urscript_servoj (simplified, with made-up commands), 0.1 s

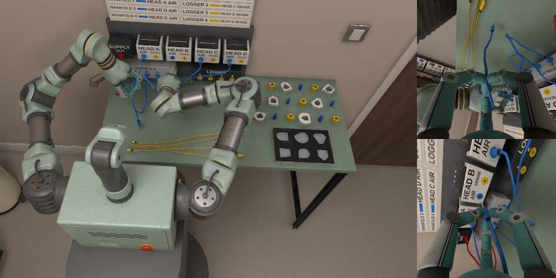R joints 100 23 -108 121 58 -110 -26, 609 -64 1065, 94 0 -35, -34 18 -92, 9, tips 0 -13 146, 11 6 146, -11 6 146. L joints 83 27 -50 101 -129 129 83, 479 58 1102, 0 -42 -91, 59 74 -34, 0, tips 0 9 133, 7 -4 133, -3 -3 133. Torso joints 352. Base. Camera -296 -199 2035, 53 -2 -85, 4 -100 5
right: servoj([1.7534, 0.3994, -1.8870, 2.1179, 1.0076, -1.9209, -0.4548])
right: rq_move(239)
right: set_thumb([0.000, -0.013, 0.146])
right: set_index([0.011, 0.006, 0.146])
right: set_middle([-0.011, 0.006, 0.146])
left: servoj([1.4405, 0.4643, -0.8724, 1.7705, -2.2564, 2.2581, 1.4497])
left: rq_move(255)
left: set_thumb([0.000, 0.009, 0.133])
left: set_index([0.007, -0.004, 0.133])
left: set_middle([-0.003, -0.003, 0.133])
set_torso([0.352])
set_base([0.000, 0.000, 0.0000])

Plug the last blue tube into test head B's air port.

right: servoj([1.7123, 0.3785, -1.9470, 2.0071, 0.8003, -1.7954, -0.5700])
right: rq_move(255)
right: set_thumb([0.000, -0.002, 0.140])
right: set_index([-0.003, -0.002, 0.137])
right: set_middle([0.002, -0.001, 0.138])
left: servoj([1.4311, 0.4621, -0.8584, 1.7769, -2.2724, 2.2723, 1.5343])
left: set_thumb([0.000, 0.004, 0.129])
left: set_index([-0.001, 0.001, 0.127])
left: set_middle([0.002, 0.002, 0.127])
